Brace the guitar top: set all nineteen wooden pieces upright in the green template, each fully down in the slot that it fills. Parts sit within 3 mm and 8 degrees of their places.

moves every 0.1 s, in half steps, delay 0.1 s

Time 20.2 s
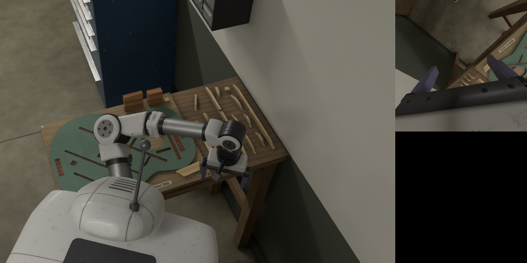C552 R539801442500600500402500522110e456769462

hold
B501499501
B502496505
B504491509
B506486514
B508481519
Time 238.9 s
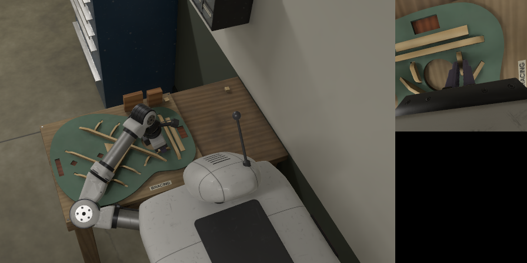C552 R492849504529595512539500408010e434832427

R500502500
R500504500
hold
R500504500
R500500500
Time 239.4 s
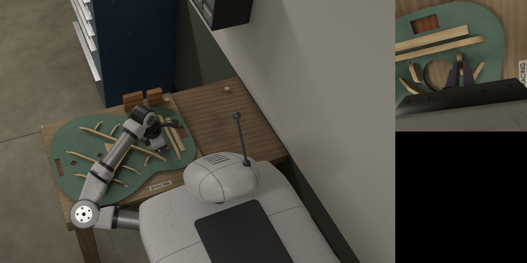C552 R492849504529595512539500408010e434832427

hold
hold
hold
hold
hold
R500500500500500500515
R500500500500500500507
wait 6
R500492500
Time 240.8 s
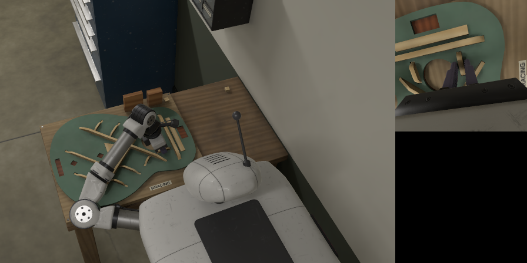C552 R492849504529595512539500408017e434832427

R500484500
R502472504
R508466510500496500500
R521470527500486500500
R534482545500478500500
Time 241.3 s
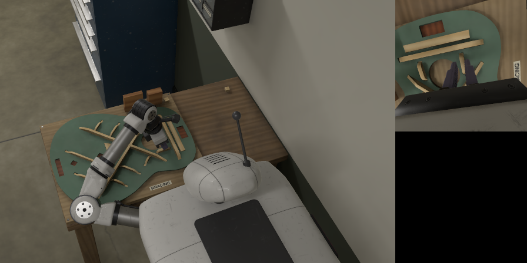C552 R494842506528595513543500410017e435826430

R543494562500472500500
R549500568500468500512
R551500572502466500500
R551498572502466500500
R551500572502466500500
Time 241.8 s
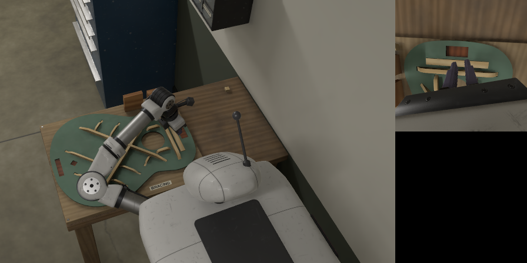C552 R507841524523595521567500426018e440814446

R551500570502466500500
R551500570502466500500
R549500572500466500500e541468568
R549500572500466500500e543494580
R549500570502466500500e545498578
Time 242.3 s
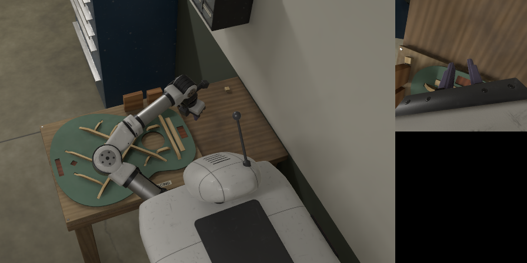C552 R521841543515595526587500451029e451806465

R549500570502466500500e549502576
R549500572502466500500e555506576
R549502572500466500500e561500571
R549500570500466500500e565490565
R549496568502466500500e567502567
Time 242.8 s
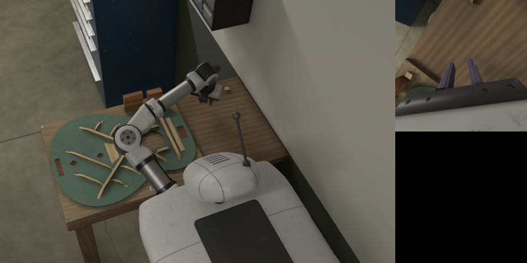C552 R535841562506595530598500480029e467805485

R549498568502466500500e571510565
R549502568502466500500e580504557
R551500568502466500500
R551500568502466500500
R549502566500466500500
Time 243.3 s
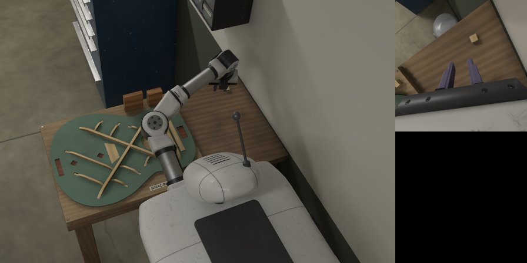C552 R550841582496595530599500515029e489806499

R541510560500472502500
R532520547502478502500
R519530529502486500500
R507534514
R502528506
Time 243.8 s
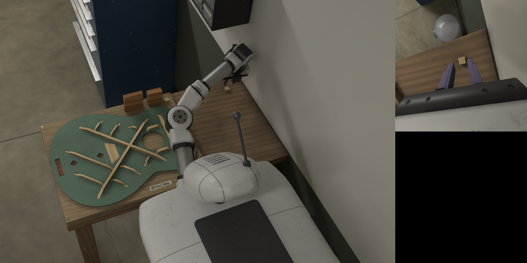C552 R556847591491595529596500529029e504809506

R500518502
R500508500
R498504500500498500500
hold
R500500500500500500500
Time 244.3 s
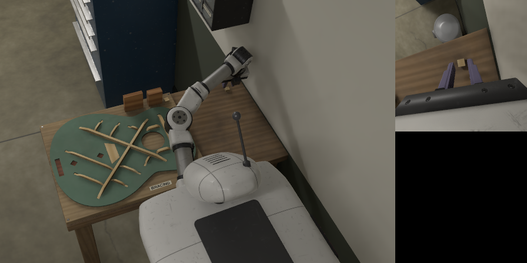C552 R556849591491595529596500530029e504810506

hold
R500504500
R500508500
R498512502
R498512502
R500510500
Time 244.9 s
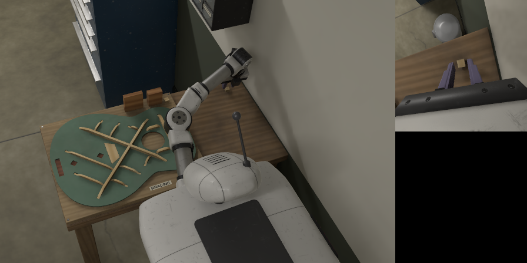C552 R556852592491595530596500529029e503811506

R500510500
R500510500
R500510500
R500510500
R500510500
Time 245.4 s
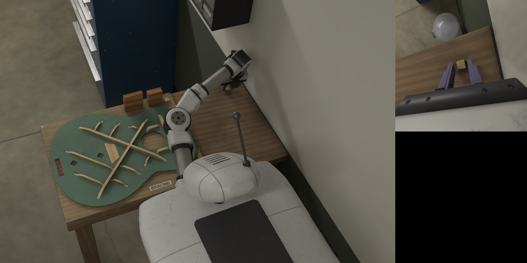C552 R556854592491595529596500529029e503812506

hold
hold
R502500500500500500471
hold
hold
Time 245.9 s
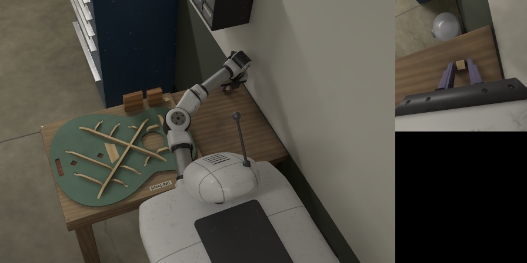C552 R556855592491595529596500529024e503812507

hold
hold
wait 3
R500492500
R500484498
R500470498
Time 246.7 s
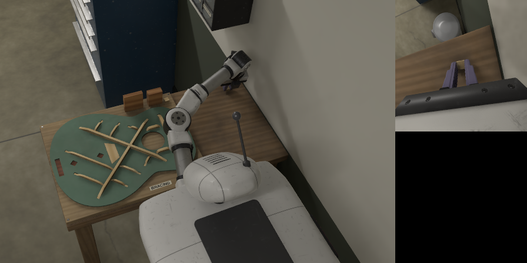C552 R556854591491595529596500529017e503812506

R498460500
R492448496500502500500
R483444487
R459460468500504500500
R438482453500508500500
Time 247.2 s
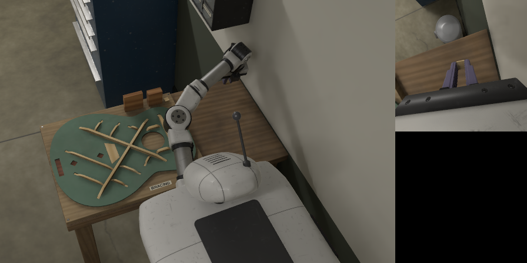C552 R550841587491595530596500527017e500806503

R424494445500510500500
R424498441498512500500
R424500443498512500500
R422502443498510500500e414508448
R422504443498510500500
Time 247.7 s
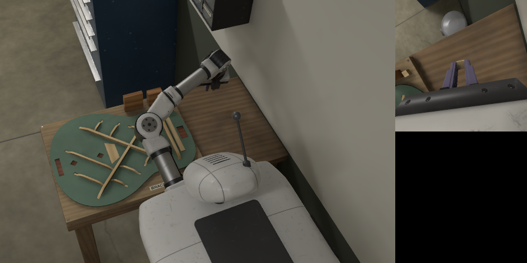C552 R532840573494595531598500518017e474805490

R422502443498510500500
R422502441498510500500
R422502443498512500500
R422502443498512500500
R422502443500510500500
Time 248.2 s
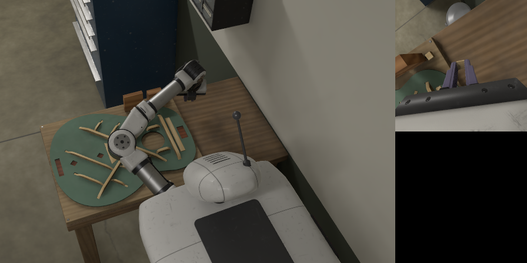C552 R510841558497595531600500507017e455807473

R422500443500510500500
R422500443498510500500
R424500443498510500500
R424500443500510500500e461530426
R422500441498510500500
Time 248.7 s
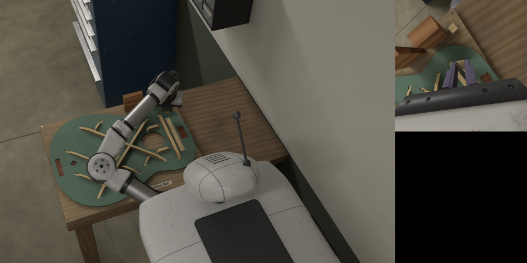C552 R490841543500595532600500498017e442813452

R422500441498510500500
R424500443500512500500
R422500443500512500500
R422500443498510500500
R424500443498510500500
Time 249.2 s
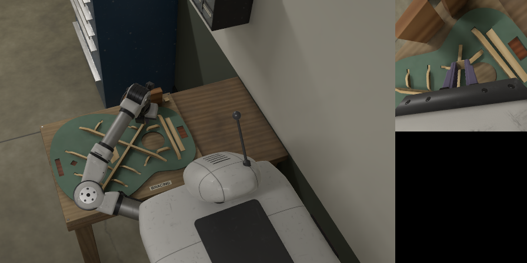C552 R468841527504595531599500488017e436821432

R422502443500510500500
R422502441500510500500
R424500443498510500500
R426500443498510502500e505500436
R424500443500510502500e509496434
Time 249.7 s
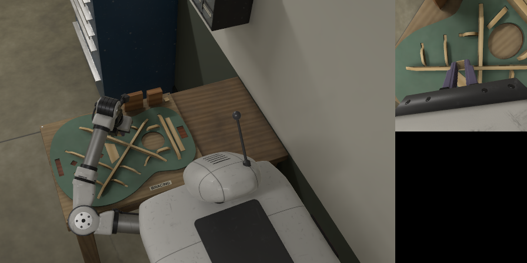C552 R448841512507595530598500478017e435826414

R424500441500510500500e509500440
R424500441500510500500e512490442
R422500441500510500500e512486450
R422498443500510500500e512494460
R426498447498510500500e514482465
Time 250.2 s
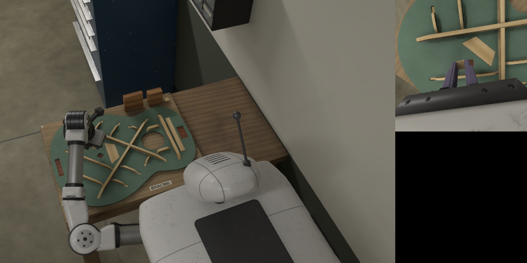C552 R427841496510595530595500468017e438824400

R434502451498510502500e511482470
R444504458500508502500e507496478
R459516468
R475528481500502500500
R488526491
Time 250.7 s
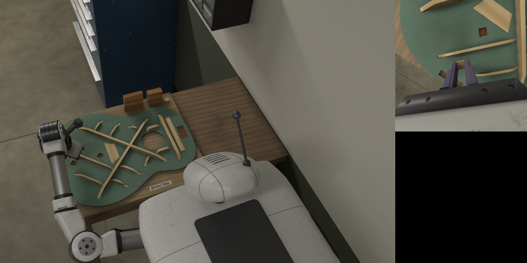C552 R413845486511595529593500463017e439824394

R496520498
R500512500
R500508500
R500504500
R500504502
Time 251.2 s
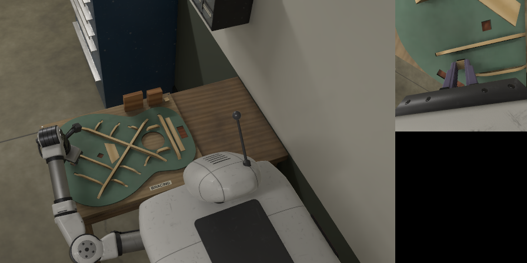C552 R413847486511595529593500463017e439826393

R500506502
hold
R500502500
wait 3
R502500500
R502502500500502500500
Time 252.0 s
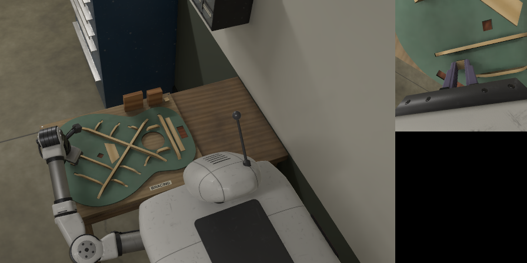C552 R413848486511595529593500463017e439827393

hold
R500502500
R500502500
R500504500
hold
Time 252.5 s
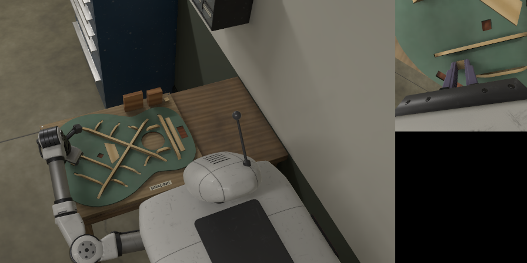C552 R413849486512595529592500462017e439827393

R500502500
R500502500
R500504498
hold
R500504500
R500502500
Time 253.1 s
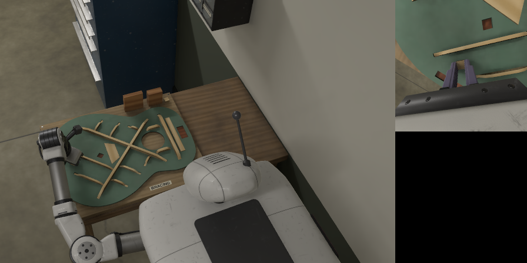C552 R413849486511595529592500462017e439828393

R500504500
hold
R500502500
R500504500
hold
R500500500
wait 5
R500500500500500500515
R500500500500500500507
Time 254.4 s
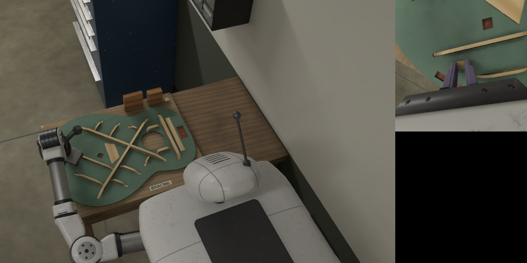C552 R413850486512595529592500462017e439828393

hold
hold
hold
hold
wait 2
R500492500
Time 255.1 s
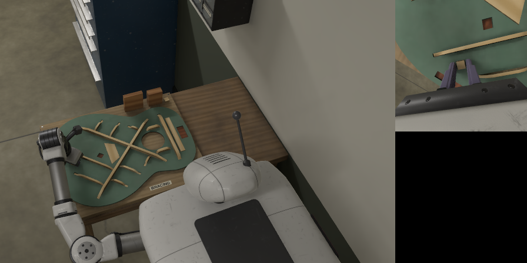C552 R413850486512595529592500462024e439828393

R500484500
R504472502
R510464508498502500500
R527470521496506500500
R547482534496510502500
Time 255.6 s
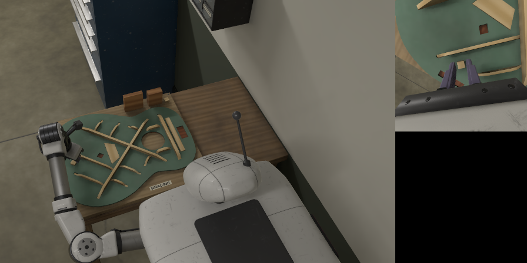C552 R416843488512595527592500460024e439823396

R562492543496512504500
R572496549494516504503
R574500551494516502500
R574502553494516502500
R572500553494516504500
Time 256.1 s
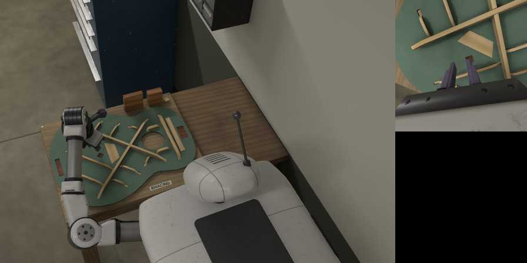C552 R434842501512597520585500448025e437819406

R572498553494516504500
R572500553494516504500
R574502553494516504500
R576502553494516504500
R574500553496516504500
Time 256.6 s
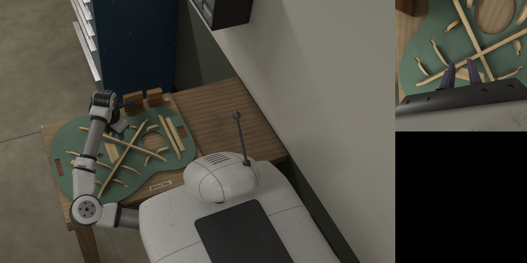C552 R454842515511599512577500436027e437814423

R572500551496516506500
R572500551496516506500
R572500553496516504500
R572498553496516504500
R572500551496516506500
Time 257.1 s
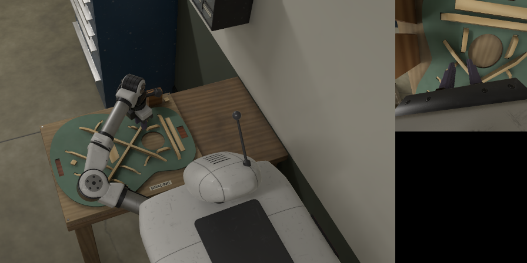C552 R474842528508599507566500425027e441809443

R574500551496516506500
R574500553496516506500
R572500555496516506500
R567500561496516506500
R557500566498514506500
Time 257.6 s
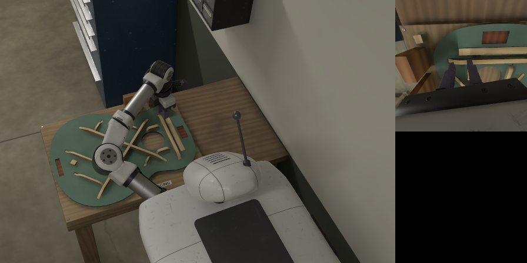C552 R493842543502600501554500416027e452804465

R531500577498512504500
R502498584500508502500
R483500575500504502500
R473504561
R474510545
